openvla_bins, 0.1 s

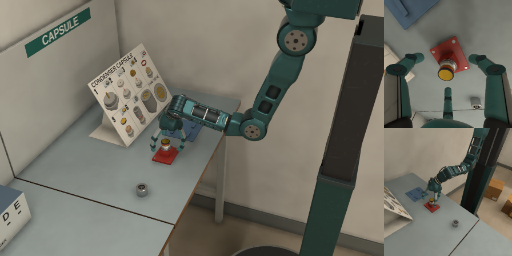R -100 56 1620, -18 76 62, 18 65 -74, 104, tips 0 -63 154, 49 28 156, -53 31 155. Base. Camera 1056, 0 -81 -58

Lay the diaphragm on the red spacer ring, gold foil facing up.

128 128 128 128 128 128 255 128 126 128 129 129 127 128 128 128 128 128 128
